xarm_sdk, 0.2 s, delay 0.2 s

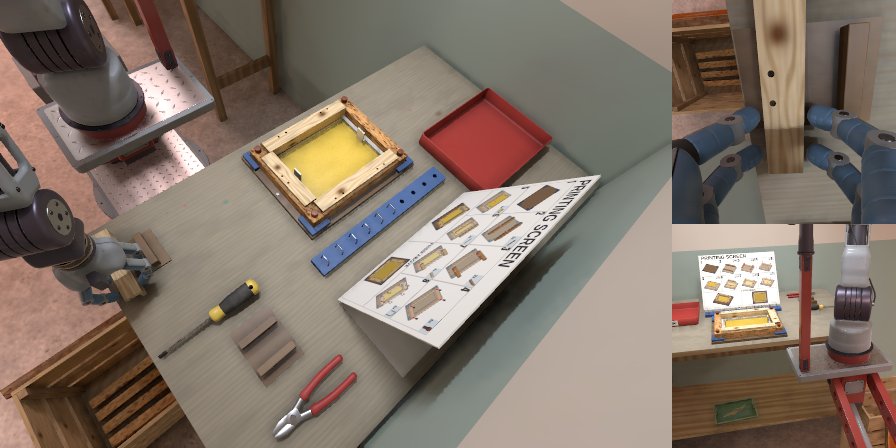R 681 -161 854, -1 0 -100, 5 100 0, 38, tips 18 -27 146, 18 27 146, -18 27 146, -18 -27 146. Base. Camera 1036 -15 1505, -27 35 -90, 65 75 10
arm.set_servo_cartesian([681.0, -161.3, 854.2, 179.8, -0.3, 177.1])
arm.set_gripper_position(254)
arm.move_thumb(18.3, -26.7, 146.2)
arm.move_index(18.4, 27.1, 146.4)
arm.move_middle(-18.4, 27.1, 146.1)
arm.move_ring(-18.4, -26.8, 146.2)
base.move(0.0, 0.0, 0.0)

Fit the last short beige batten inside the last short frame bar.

arm.set_gripper_position(87)
arm.move_thumb(18.3, -15.5, 143.7)
arm.move_index(18.4, 11.2, 142.9)
arm.move_middle(-18.4, 12.1, 142.6)
arm.move_ring(-18.4, -11.6, 142.6)
base.move(-0.1, 0.0, 0.0)
